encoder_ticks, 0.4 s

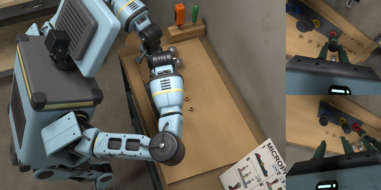R joints 135 41 -85 112 101 -93 43, 470 -152 234, 18 8 -98, -48 87 -1, 50. L joints 153 9 -116 94 -54 72 -96, 462 7 186, 0 0 -100, -24 97 0, 30. Torso joints 406. Base. Camera 144 -822 1291, 17 54 -83, 92 -38 -6
3582,2518,1082,3324,3195,995,2540,50,3789,2154,726,3120,1436,2864,961,30,406,0,0,2048

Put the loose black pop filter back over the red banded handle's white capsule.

3582,2518,1082,3325,3195,995,2540,50,3774,2152,718,3133,1420,2845,972,1,406,0,0,2048
